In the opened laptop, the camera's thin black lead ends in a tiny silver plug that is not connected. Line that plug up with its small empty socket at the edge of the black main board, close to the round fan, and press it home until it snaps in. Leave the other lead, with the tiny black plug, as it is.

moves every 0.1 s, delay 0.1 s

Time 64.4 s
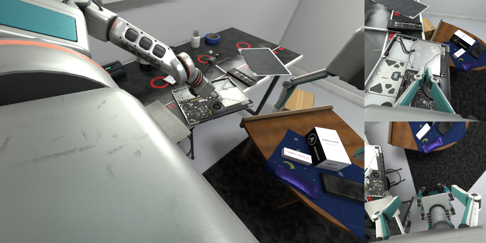C551 R567564299500600500559500420144e602500222 L542617382565572525536500407006e425532375

hold
hold
hold
hold
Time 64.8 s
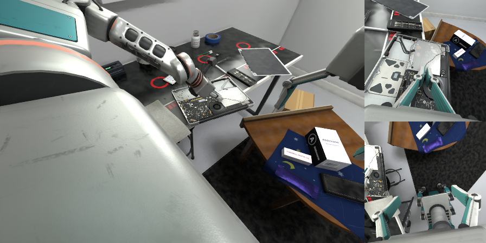C551 R567564299500600500559500420144e602500222 L542617382565572525536500407006e425532375

hold
hold
hold
hold
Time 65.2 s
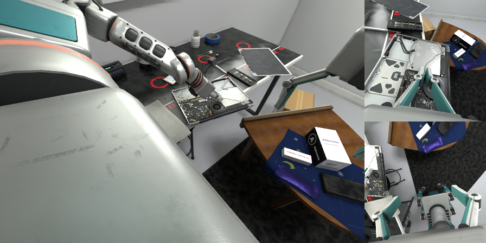C551 R567564299500600500559500420144e602500222 L542617382565572525536500407005e425532375

hold
hold
hold
hold
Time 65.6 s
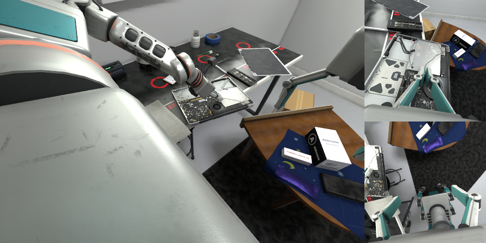C551 R567564299500600500559500420144e602500222 L542617382565572525536500407005e425532375

L500500500
L500499500
L501498500
L501496500
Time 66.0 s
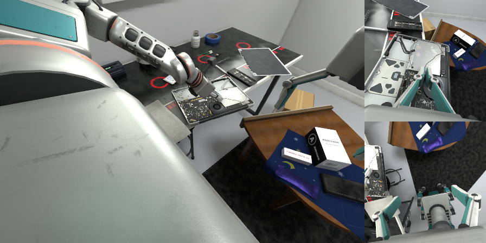C551 R567564299500600500559500420144e602500222 L542617382565572525536500407005e425532375

L503496502
L504497503
L505499505
L505500505
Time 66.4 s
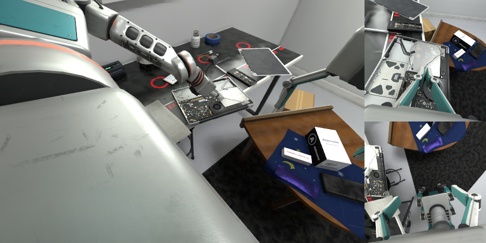C551 R567563299500600500559500420144e602500222 L543616383565572525536500407006e425531375

L504500504
L503500503
hold
hold
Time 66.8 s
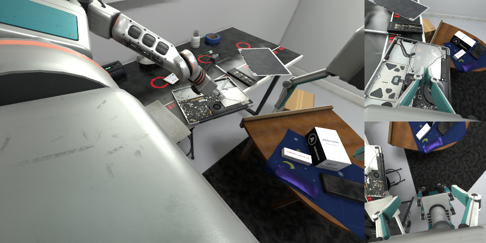C551 R567564299500600500559500420144e602500222 L544616384565572525536500407006e427531376

hold
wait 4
L498500498500500500504
L496500496
L494499495
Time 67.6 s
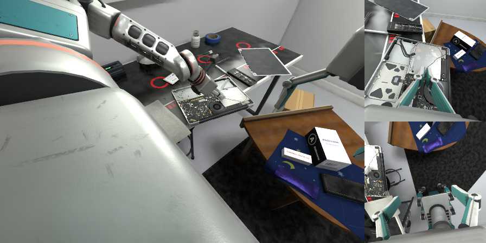C551 R567564299500600500559500420144e602500222 L544616384565572525536500407006e427531376

L493499495
L495501497
L498503498
hold
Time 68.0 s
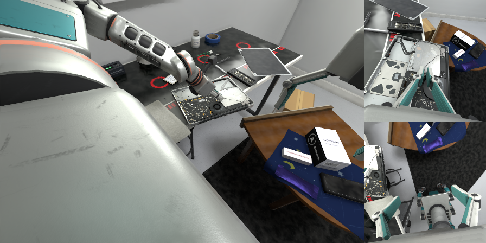C551 R567563299500600500559500420144e603500222 L542616382565572525536500407010e425532375

L500503500
L500502500
hold
L500501500
